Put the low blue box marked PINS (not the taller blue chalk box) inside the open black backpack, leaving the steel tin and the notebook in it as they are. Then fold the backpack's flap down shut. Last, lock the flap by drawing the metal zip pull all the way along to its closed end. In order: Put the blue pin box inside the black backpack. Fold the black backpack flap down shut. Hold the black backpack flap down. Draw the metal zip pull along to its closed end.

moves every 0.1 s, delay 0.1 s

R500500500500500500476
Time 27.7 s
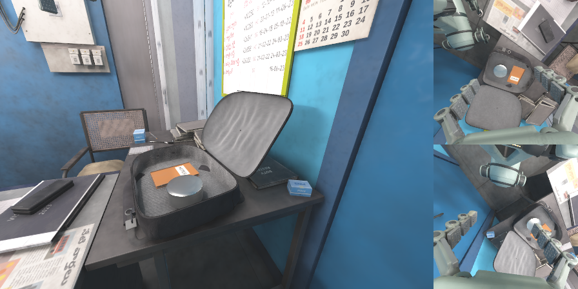C521 R518481292500600500411500545116e575459242 L437471339500600500411500545116e470451272

R501502502500502500500
R504506504500506501500
R507511507500510501500
R510515510501514502500
R511518512501516502500
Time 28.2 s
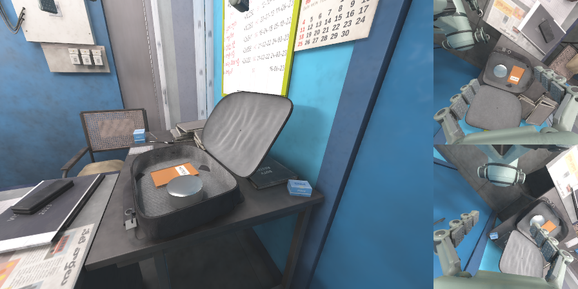C521 R520484294499600501416499555106e577460242 L437471339500600500411500545116e470451272

R511519513501517502500
R512519514501518502500e511503496
R512519514501518503500e511502495
R512518513501517503500e511503496
R511518512501517502500e509503497
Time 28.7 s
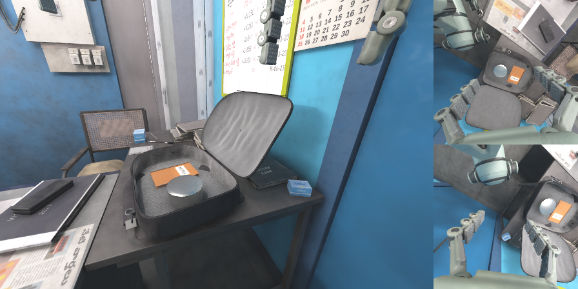C521 R527495301495600503440494580092e584462240 L437471339500600500411500545116e470451272

R512518513501518502500e509503497
R512518513501518502500e509503497
R512519513501517502500e508503497
R512519513501517502500
R512519513501518502500
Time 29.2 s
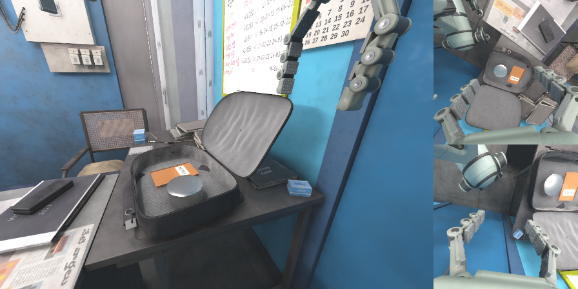C521 R534506309492599507471491595092e589464239 L437471339500600500411500545116e470451272

R512519513501518502500
R512518513501517502500
R512519513501517502500
R512519514501518502500e503501498
R512519514501518502500e502500498
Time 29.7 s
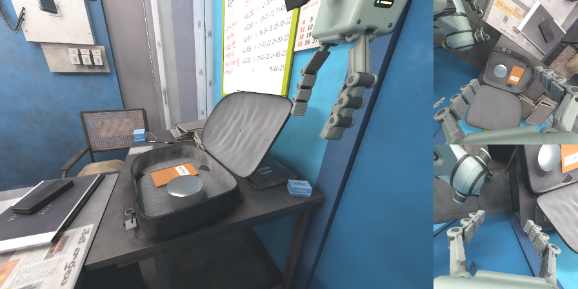C521 R541517316491599511505490599092e593466239 L437471339500600500411500545116e470451272

R512518513501517502500e502501499
R512519513501517502500
R512519513502518502500
R512519512502518502500
R512518512501517502500
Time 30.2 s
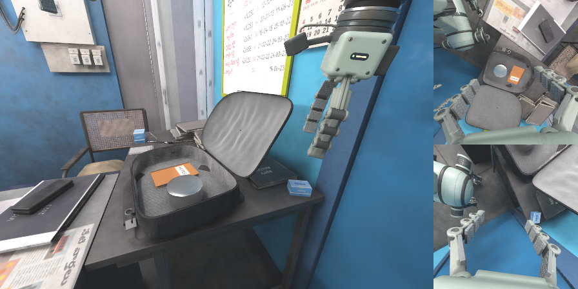C521 R548527323492598516539488591092e594467239 L437471339500600500411500545116e470451272

R512518513501517502500
R512518513501518502500e497500503
R512518513501518502500e497499503
R512518513501517502500e497501505
R512519513501517502500e500504507
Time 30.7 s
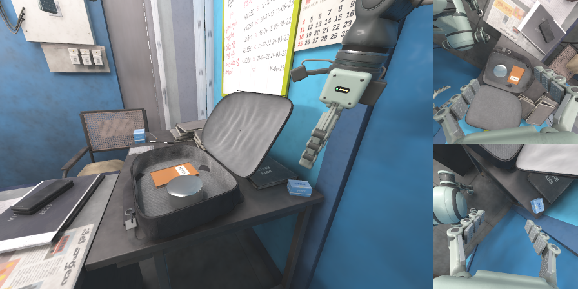C521 R554538331494598520568490572092e594468241 L437471339500600500411500545116e470451272

R512519514501518502500e506509509
R513519515501518502500
R513520517501518502500e504510512
R513520519502517502500e505514514
R513522521501517502500e502514516
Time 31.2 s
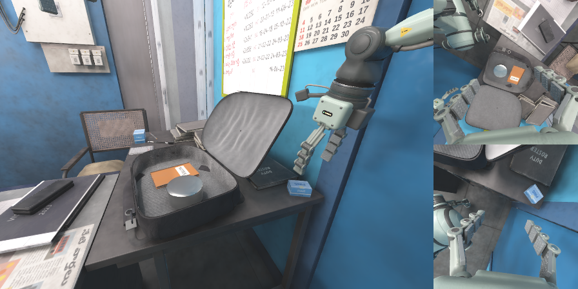C521 R562549339497597523589492544092e595472247 L437471339500600500411500545116e470451272

R514522524501518502500e502517519
R515522527501518502500e502519521
R515523529501517502500e502523523
R515524531502517502500e499524524
R515525533502518502500e495524525
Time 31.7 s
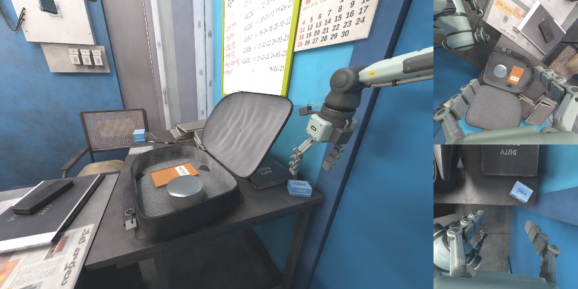C521 R570562354501597524599496511092e596483259 L437471339500600500411500545116e470451272

R515524532502517502500e496528524
R514522529501515501500e494527522
R512517523501512501500
R508510516502509501500
R504505508501505500500
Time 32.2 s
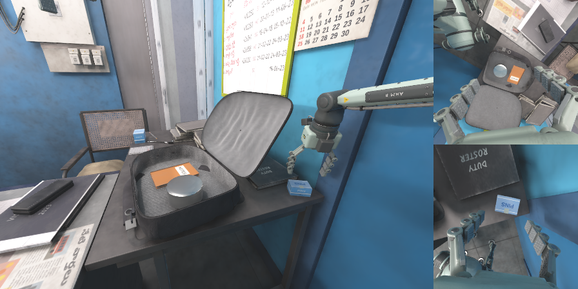C521 R577573369504597524598500483092e593497272 L437471339500600500411500545116e470451272

R501502503
R500500501
hold
R500499500501500500493
R500504502501499500500
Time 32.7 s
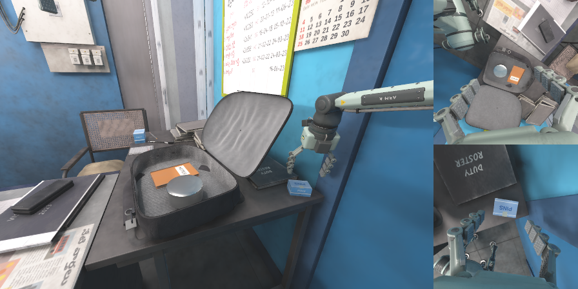C521 R578574370505597525598500480092e592499273 L437471339500600500411500545116e470451272

R501511505500497500500
R501520508500496500500
R501527510500496500500
R502528510
R502525508
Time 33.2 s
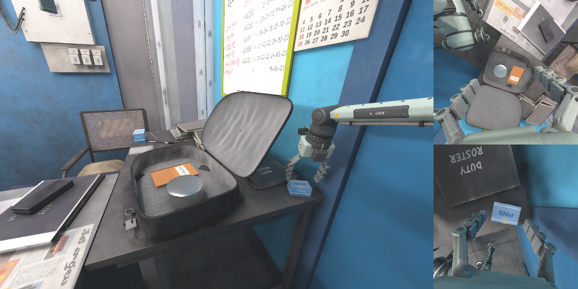C521 R579584374504597525599500485085e591505277 L437471339500600500411500545116e470451272

R501520506
R500514503
R500507502
R500502501
R500500500500499500500
